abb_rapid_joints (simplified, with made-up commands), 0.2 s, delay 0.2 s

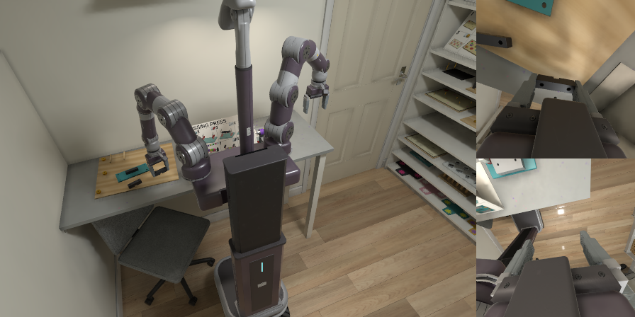R joints 59 9 4 115 0 52 -59, 231 -471 329, 0 0 -100, 0 -100 0, 94. L joints 26 33 37 95 0 15 -9, 375 345 67, 0 0 -100, 29 -96 0, 71. Torso joints 906. Base. Camera -851 275 1094, 73 -22 -65, -33 -94 -5
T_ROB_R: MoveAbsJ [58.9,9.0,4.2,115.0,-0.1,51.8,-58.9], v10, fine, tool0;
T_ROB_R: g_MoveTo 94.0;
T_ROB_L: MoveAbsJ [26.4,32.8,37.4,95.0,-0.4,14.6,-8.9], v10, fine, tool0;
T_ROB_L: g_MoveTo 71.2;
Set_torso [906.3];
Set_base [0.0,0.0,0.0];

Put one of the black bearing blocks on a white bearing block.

T_ROB_R: MoveAbsJ [59.0,9.0,4.2,115.0,0.0,51.8,-58.9], v10, fine, tool0;
T_ROB_L: MoveAbsJ [28.0,21.8,36.1,103.4,0.3,18.3,0.6], v300, fine, tool0;
T_ROB_L: g_MoveTo 61.3;
Set_base [0.0,0.1,0.0];
